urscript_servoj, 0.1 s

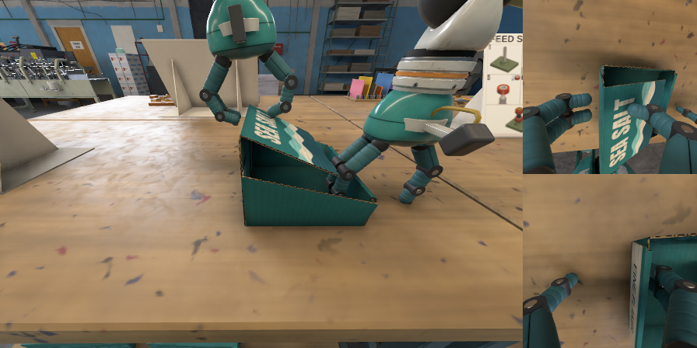R joints 72 58 -67 112 82 -85 -22, 407 -172 896, 0 3 -100, -1 100 3, 92, tips 0 -55 145, 12 53 146, -12 55 146. L joints 96 37 -75 83 -82 82 -24, 487 10 989, 0 -14 -99, 0 -99 14, 44, tips 0 31 129, 12 -30 130, -12 -30 131. Torso joints 487. Base. Head 0 32. Camera 197 0 1066, 85 0 -53, 0 -100 0
servoj([1.2555, 1.0187, -1.1709, 1.9590, 1.4319, -1.4853, -0.3892]) # right
rq_move(70) # right
set_thumb([0.000, -0.055, 0.145]) # right
set_index([0.012, 0.053, 0.146]) # right
set_middle([-0.012, 0.055, 0.146]) # right
servoj([1.6741, 0.6409, -1.3168, 1.4475, -1.4297, 1.4233, -0.4229]) # left
rq_move(166) # left
set_thumb([0.000, 0.031, 0.129]) # left
set_index([0.012, -0.030, 0.130]) # left
set_middle([-0.012, -0.030, 0.131]) # left
set_torso([0.487])
set_base([0.000, 0.000, 0.0000])
set_head([-0.0016, 0.5596])

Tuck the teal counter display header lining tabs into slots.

servoj([1.2566, 1.0028, -1.1899, 1.9533, 1.4070, -1.4957, -0.3711]) # right
rq_move(72) # right
set_thumb([0.000, -0.054, 0.145]) # right
set_index([0.012, 0.056, 0.148]) # right
set_middle([-0.012, 0.052, 0.146]) # right
servoj([1.6889, 0.6021, -1.3527, 1.4139, -1.4539, 1.4544, -0.4155]) # left
set_thumb([0.000, 0.031, 0.130]) # left
set_base([0.000, 0.000, 0.0003])
